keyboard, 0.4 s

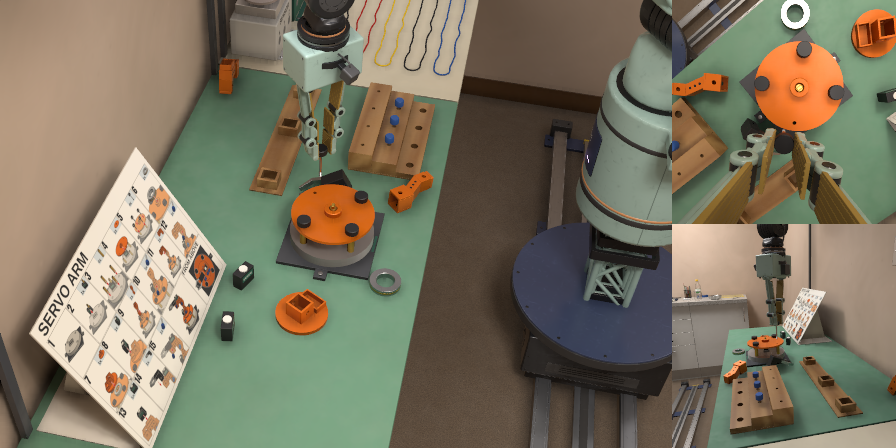R 13 1154 1374, 1 100 1, -85 1 -53, 24. Base. Camera 1339, 3 71 71, 100 -4 0

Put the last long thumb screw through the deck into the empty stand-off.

> a5 f15 s14 q6 x11
